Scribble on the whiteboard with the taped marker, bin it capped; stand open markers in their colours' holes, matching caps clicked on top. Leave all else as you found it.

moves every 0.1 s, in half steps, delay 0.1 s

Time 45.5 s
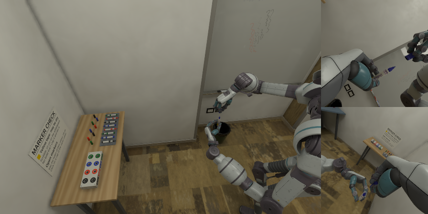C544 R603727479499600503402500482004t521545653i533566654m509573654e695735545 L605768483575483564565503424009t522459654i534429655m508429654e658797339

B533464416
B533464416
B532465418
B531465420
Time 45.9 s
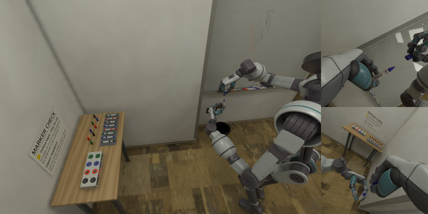C544 R625727527500600503400500508004t521545653i533566654m509573654e731735568 L628768531589483543544503410009t522459654i534429655m508429654e642797378

B531466422
B530468424
B528470427
B527471432
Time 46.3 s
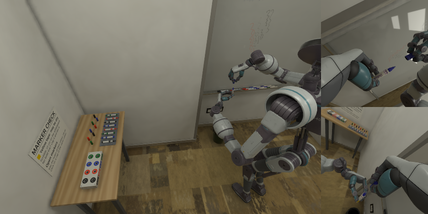C544 R656727565501600503405500531004t521545653i533566654m509573654e768735580 L659768568596483521522503402009t522459654i534429655m508429654e638797416

B525473437
B523475441
B522478446
B520480452
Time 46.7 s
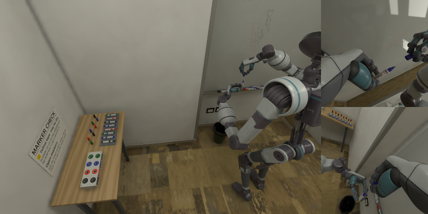C544 R687727590501600503412500548004t521545653i533566654m509573654e801735583 L690768592599483503503503400009t522459654i534429655m508429654e641797448

B517483458
Lt504469488m499513494 B514486465
B512488471
B509491478
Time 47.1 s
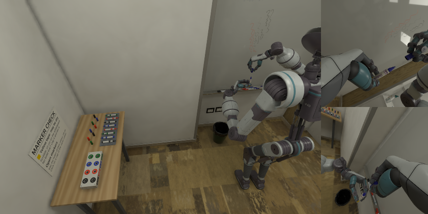C544 R708727603502600503419500558004t521545653i533566654m509573654e823735582 L712768604598483491491503400009t521459654i534429655m508429654e646797469

B506494485
B503497492
hold
hold
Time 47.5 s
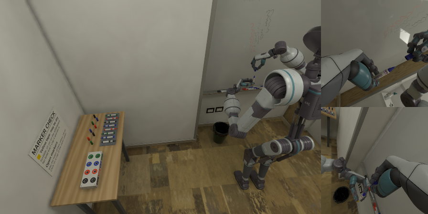C544 R716727606502600503421500562004t521545653i533566654m509573654e831735580 L720768607598483487487503401009t521459654i534429655m508429654e649797476

hold
hold
hold
L499500524
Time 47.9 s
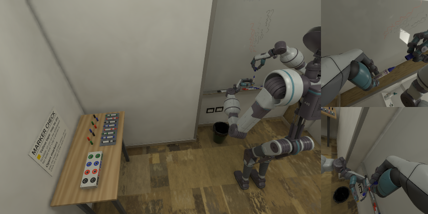C544 R715727606502600503421500562004t521545653i533566654m509573654e831735580 L719768607598483487488503401009t521459654i534429655m508429654e649796476

L497500546498500501500
L495498569493500503500
L493500580484498504500
L492496572474496506500
